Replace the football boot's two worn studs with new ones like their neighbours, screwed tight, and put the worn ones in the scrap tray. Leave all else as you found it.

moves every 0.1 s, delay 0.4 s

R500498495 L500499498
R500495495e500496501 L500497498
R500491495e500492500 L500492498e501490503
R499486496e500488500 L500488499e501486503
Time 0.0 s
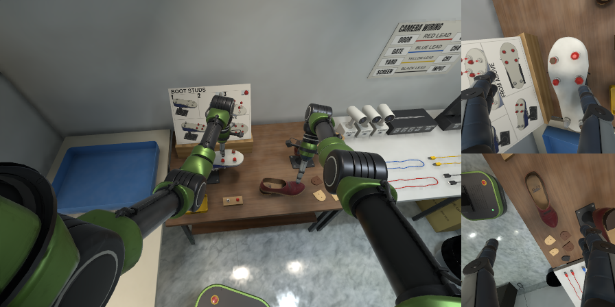C554 R572689374500600500527500596126t500425646i512574647m488574647e568602310 L495689410513588546476548415126t500575645i512426647m488426647e469634315

R499487495e500488500 L500488499e501485503
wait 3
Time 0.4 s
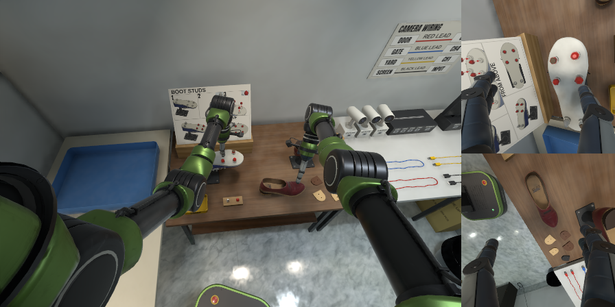C554 R573689374500600499527501596126t500425646i512574647m488574647e568602310 L495689409513588546476548415126t500575645i512426647m488426647e469634315

hold
L488502495497517502500t500492500i500508500m500508500
L477506491494535503500t500488500i500512500m500512500
L467510488491551506500t500489500i500511500m500511500
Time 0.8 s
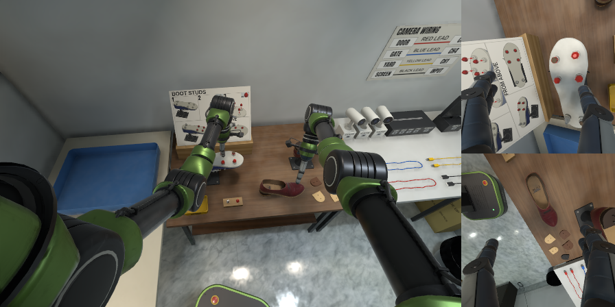C554 R572689374500600499527501596126t500425646i512574647m488574647e568602310 L495689410513588546476548415126t500575645i512426647m488426647e469634315

L464511487490560508500t500489500i500511500m500511500
L466511488491564511500t500489500i500511500m500511500
L468511488493566513500t500489500i500511500m500511500
L471511487495567515500t500489500i500511500m500511500
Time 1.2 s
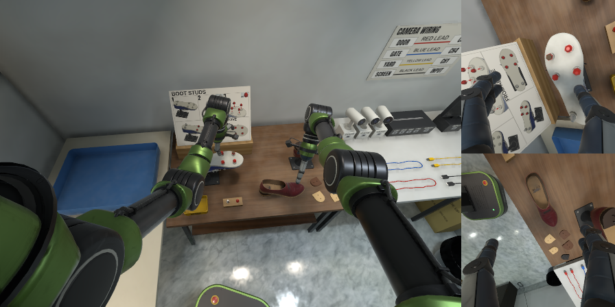C554 R572689374500600499527501596126t500425646i512574647m488574647e567602310 L491690408520590539457544421113t500566646i512436647m488436647e467634315

L471510487497567515500t500489500i500511500m500511500
L469510487500567516500t500489500i500511500m500511500
Re500503499 L467512487503567515500t500489500i500511500m500511500
L464514485506567514500t500489500i500512500m500512500
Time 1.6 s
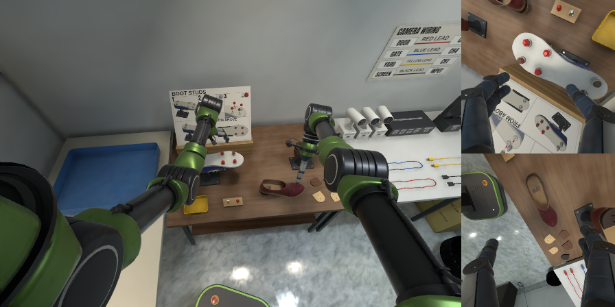C554 R573689374500600499527501596126t500425646i512574647m488574647e568601310 L481694404528595512411531467087t500553646i512449647m488449647e464632318

L463515485508564513500t500488500i500512500m500512500
L464515485508548509500t500487500i500512500m500512500
L468514486506530506500
L478510490t500490497i500508498m500508498
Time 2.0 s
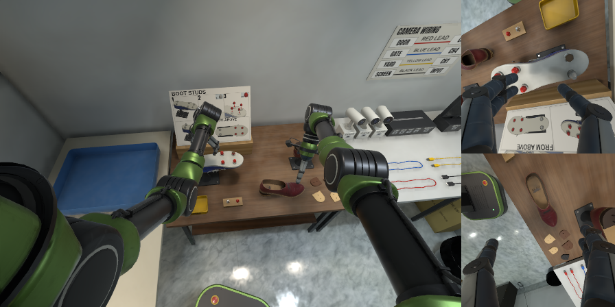C554 R572689374500600499527501596126t500425646i512574647m488574647e568601310 L470698400514599495409515539060t500539646i512462647m488462647e463638312

Lt500496500i500504500m500504500
Lt500493498i500506499m500506499
L500500499500501500500t500483494i500513496m500513496
Lt500497500i500502500m500502500
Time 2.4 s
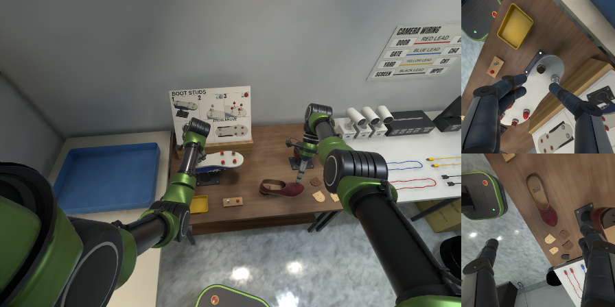C554 R573689374500600499527501596126t500425646i512574647m488574647e568602310 L459703396502600498440503580033t500525646i512475647m488475647e458648298

L500499498t500506502i500497501m500497501
hold
L500505497i500497501m500497501
L500515496500502500500t500502501
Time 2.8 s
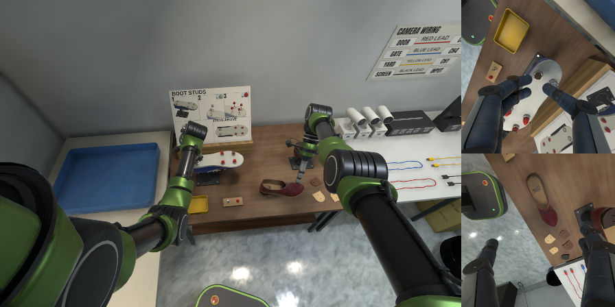C554 R572689374500600499527501596126t500425646i512574647m488574647e568602310 L457705395502600498442502581010t500512642i512485644m488485644e457649295

L500524495500503500500
L499526496500503500500
L499521497
hold
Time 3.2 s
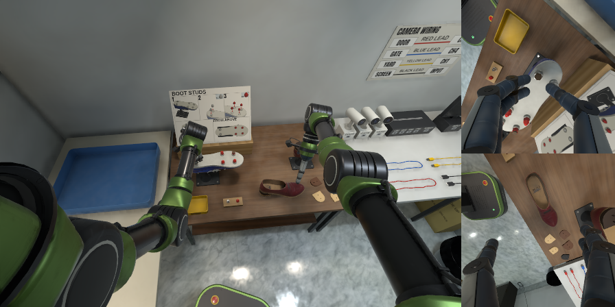C554 R573689374500600499527501596126t500425646i512574647m488574647e568602310 L457705395502600498442503581024t500521645i512480646m488480646e457649295

hold
hold
hold
hold
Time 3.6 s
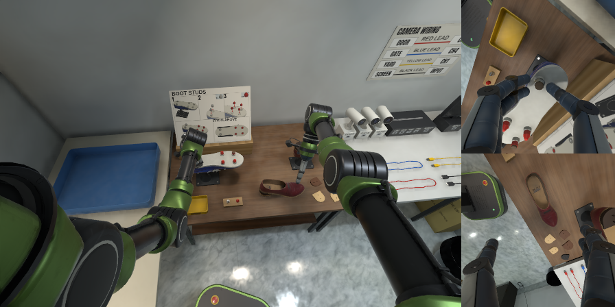C554 R572689374500600499527501596126t500425646i512574647m488574647e568602310 L457713394502600498445503583025t500522646i512480646m488480646e456649294

hold
hold
L500498498
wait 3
L500499498500499500500t500495500i500504500m500504500
L500500498m500505500
L501500499500498500500t500495500i500505500
L501500499500498500500t500499500i500505500m500505500
